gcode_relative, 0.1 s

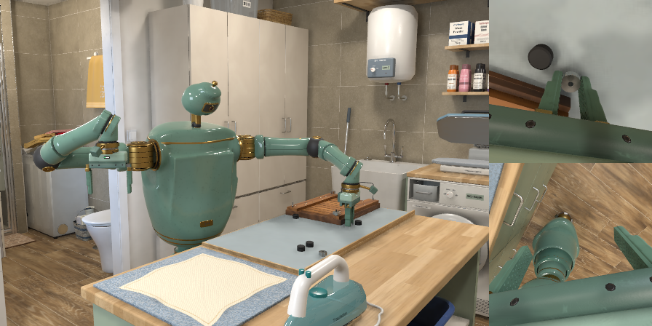R 267 -420 212, 0 0 -100, -50 -87 0, 110. L 538 407 28, 0 -1 -100, 41 -91 1, 23. Base. Camera 1646 -877 497, -81 58 -14, 58 81 0

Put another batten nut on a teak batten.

T2 G91 G1 X0.0 Y0.0 Z5.0 A0.0 B0.0 C0.0 S0.0
